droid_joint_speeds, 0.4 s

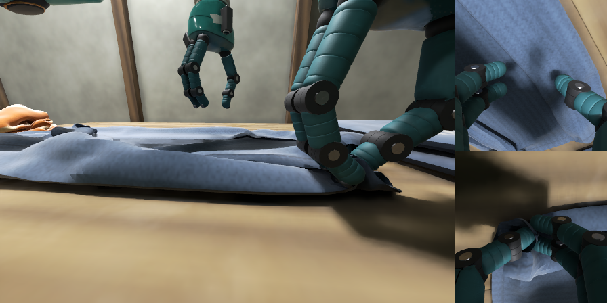R joints 131 58 -74 142 104 -78 18, 295 -53 844, 0 10 -100, -10 99 10, 0, tips 0 -5 141, 12 8 144, -12 7 144. L joints 123 58 -64 106 -77 102 42, 480 97 901, -1 1 -100, 82 -58 -1, 47, tips 0 32 146, 12 -32 147, -12 -32 147. Torso joints 310. Base. Head 10 15. Camera 179 16 880, 95 17 -26, 17 -98 0

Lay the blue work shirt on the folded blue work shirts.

[0.03, 0.01, 0.02, 0.00, 0.03, -0.01, 0.00, 1.00, 0.000, 0.000, 0.000, 0.000, 0.000, 0.000, 0.000, 0.000, 0.000, 0.12, -0.42, -0.05, -0.42, -0.08, 0.05, -0.69, 0.63, 0.000, 0.000, 0.000, 0.000, 0.000, 0.000, 0.000, 0.000, 0.000, -0.010, 0.000, 0.000, 0.000, 0.00, 0.00]
